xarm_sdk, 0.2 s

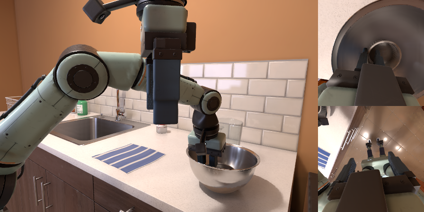R 297 24 273, 0 0 -100, 0 -100 0, 94. L 481 276 40, 16 20 -97, 77 -64 0, 22. Camera 258 -250 317, 14 98 -15, 99 -14 1
right.set_servo_cartesian([296.6, 24.3, 272.7, -180.0, 0.0, 0.0])
right.set_gripper_position(850)
left.set_servo_cartesian([480.8, 276.4, 40.3, -179.9, -14.7, 50.0])
left.set_gripper_position(200)

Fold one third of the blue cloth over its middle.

right.set_servo_cartesian([296.5, 24.3, 272.8, -180.0, 0.0, 0.0])
left.set_servo_cartesian([480.8, 276.4, 83.3, -180.0, -14.8, 50.0])
